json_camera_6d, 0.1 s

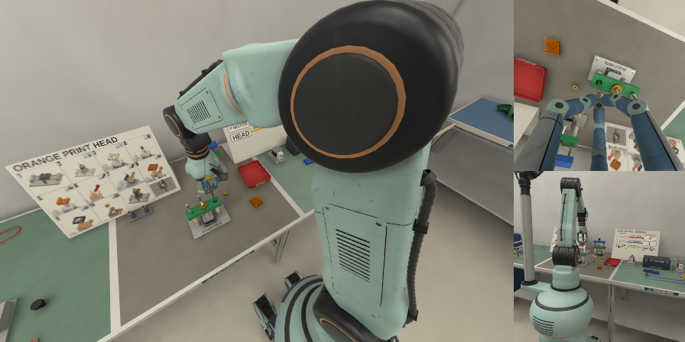R -156 52 568, 0 67 74, -94 26 -24, 9, tips 0 -13 146, 10 6 146, -11 6 146. Base. Head -31 48. Camera 652, 0 -67 -74
{"arm": {"position": [-0.156, 0.052, 0.568], "rotation": [0.354, 0.691, -0.630, -0.935, 0.260, -0.240], "gripper": 0.009, "thumb": [0.000, -0.013, 0.146], "index": [0.010, 0.006, 0.146], "middle": [-0.011, 0.006, 0.146]}, "base": [0.000, 0.000, 0.000], "head": [-0.541, 0.838]}

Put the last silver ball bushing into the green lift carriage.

{"arm": {"position": [-0.154, 0.059, 0.571], "rotation": [0.354, 0.685, -0.637, -0.935, 0.263, -0.237], "gripper": 0.000, "thumb": [0.000, 0.000, 0.139], "index": [-0.005, -0.002, 0.137], "middle": [0.004, -0.003, 0.137]}, "base": [0.000, 0.000, 0.000], "head": [-0.542, 0.838]}
